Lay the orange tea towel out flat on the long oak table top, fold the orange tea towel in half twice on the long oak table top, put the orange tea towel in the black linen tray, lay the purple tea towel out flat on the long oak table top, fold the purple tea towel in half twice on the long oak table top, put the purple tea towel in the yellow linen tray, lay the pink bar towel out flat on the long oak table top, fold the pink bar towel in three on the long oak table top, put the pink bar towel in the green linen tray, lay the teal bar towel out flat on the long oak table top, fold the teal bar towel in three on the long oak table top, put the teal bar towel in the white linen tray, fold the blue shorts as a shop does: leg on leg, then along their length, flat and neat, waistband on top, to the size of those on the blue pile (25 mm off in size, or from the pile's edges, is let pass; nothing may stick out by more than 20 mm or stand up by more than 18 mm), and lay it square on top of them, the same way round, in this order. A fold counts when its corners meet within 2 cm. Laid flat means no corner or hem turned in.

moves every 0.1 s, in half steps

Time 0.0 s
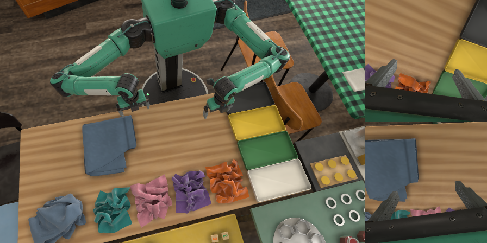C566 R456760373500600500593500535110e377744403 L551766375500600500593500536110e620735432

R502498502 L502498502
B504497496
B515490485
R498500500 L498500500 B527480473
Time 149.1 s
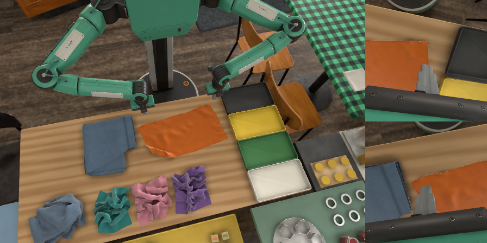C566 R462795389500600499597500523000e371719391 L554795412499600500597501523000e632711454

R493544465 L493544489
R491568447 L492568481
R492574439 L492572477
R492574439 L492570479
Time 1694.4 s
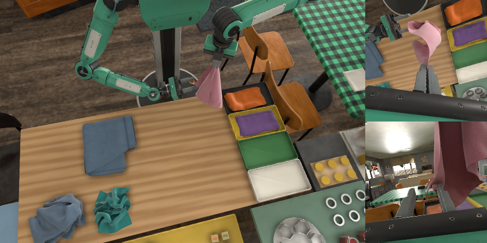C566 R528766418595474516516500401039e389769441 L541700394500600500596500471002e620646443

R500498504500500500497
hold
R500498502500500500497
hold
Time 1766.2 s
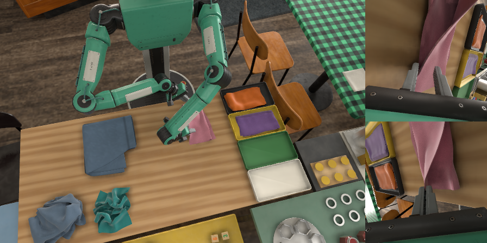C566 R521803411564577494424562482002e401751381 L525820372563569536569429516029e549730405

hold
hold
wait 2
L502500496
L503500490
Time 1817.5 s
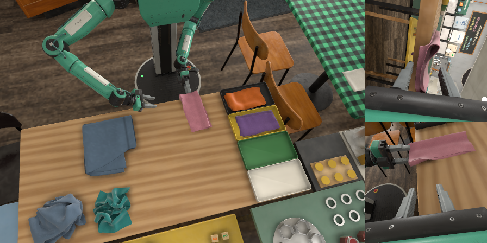C566 R474804409580558519523500403040e359742450 L523824433523514404504401487050e531813577

L506500484
hold
hold
hold
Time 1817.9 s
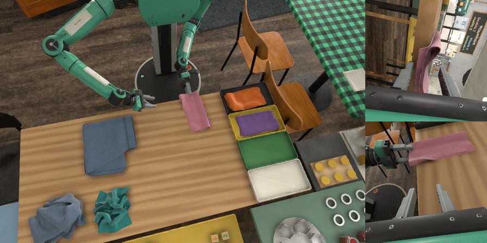C566 R474804409580558519523500403040e359742450 L524824431523514404504401487050e531814575

L500498502500500500497
L500498502500500500496
L502498502500500500497
hold
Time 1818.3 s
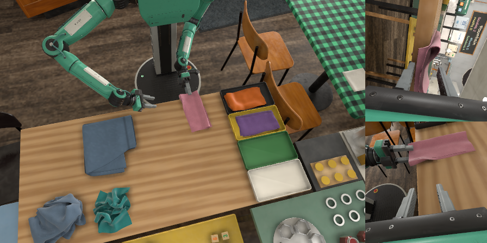C566 R474804409580558519523500403040e359742450 L523824431523514404503401487044e531814575

L502500502500500500497
hold
L500498502500500500497
hold
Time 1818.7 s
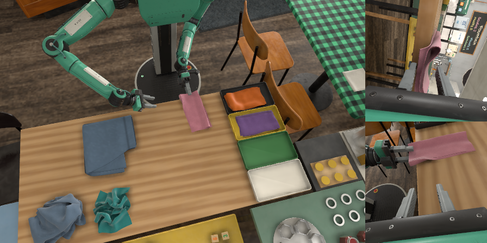C566 R474804409580558519523500403040e359742450 L523824431523514404503401486038e531814575

L502498502500500500497
hold
L502498502500500500497
hold
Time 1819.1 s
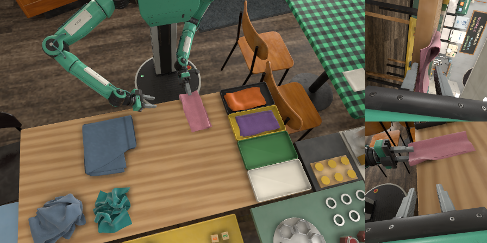C566 R474804409580558519523500403040e359742450 L524824431523514404503401486032e531814575

L500500502500500500497
hold
L502498502498500500497
hold
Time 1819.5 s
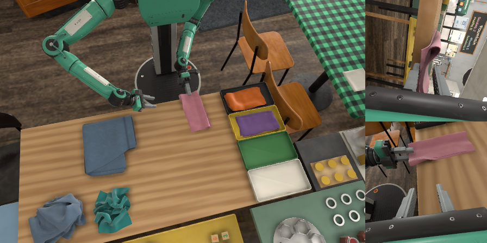C566 R474804409580558519523500403040e359742450 L524824431523514404503401487026e531814575

L502498502500500500497
hold
L500498502500500500497
hold
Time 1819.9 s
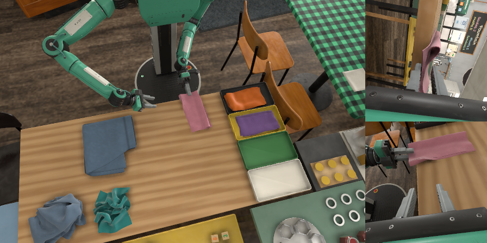C566 R474804409580558519523500403040e359742450 L523824431523514404503401486020e531814575

L502500502500500500497
hold
L502498502500500500497
hold
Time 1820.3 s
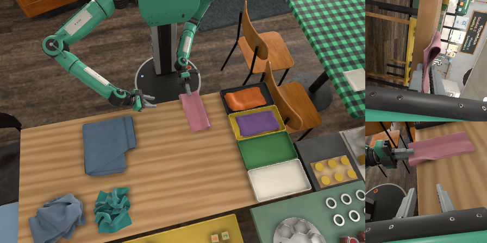C566 R474804409580558519523500403040e359742450 L523824431523514404503401486014e531814575

L500498502500500500497
hold
L502498502500500502497
L502498502
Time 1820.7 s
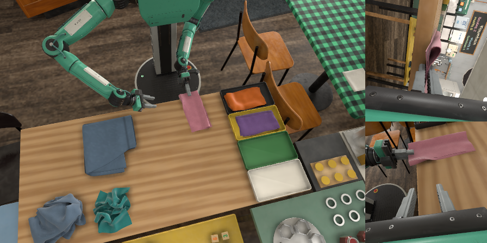C566 R474804409580558519523500403040e359742450 L523824431523514404503401486006e531814575

L502500502498500500497
hold
L502500502500500500500
hold
